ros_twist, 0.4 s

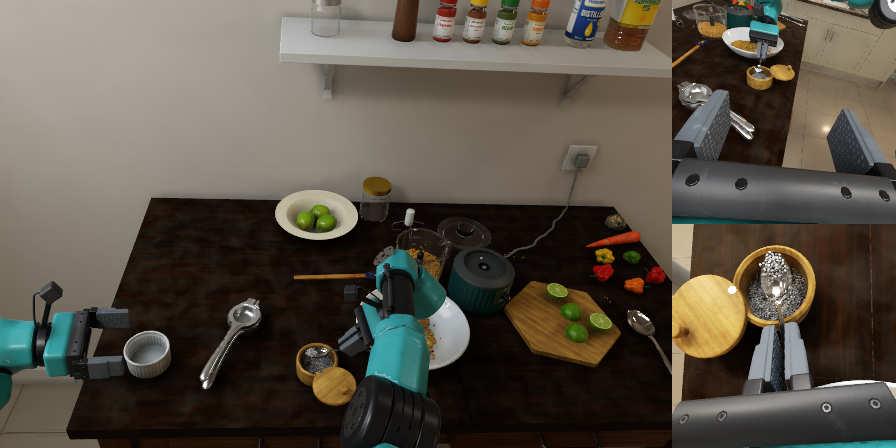R 757 -116 63, -33 63 -71, 89 46 0, 7. L 514 230 219, 45 -89 -10, -89 -46 0, 91. Camera 20 -235 949, 77 17 -61, 27 -96 6

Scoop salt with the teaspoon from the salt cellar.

right_twist: {linear: {x: 0.007, y: -0.004, z: 0.011}, angular: {x: 0.05, y: 0.02, z: 0.08}}
right_gripper: {position: 0.000}
left_twist: {linear: {x: 0.000, y: 0.000, z: 0.000}, angular: {x: 0.00, y: 0.00, z: 0.00}}
left_gripper: {position: 0.091}
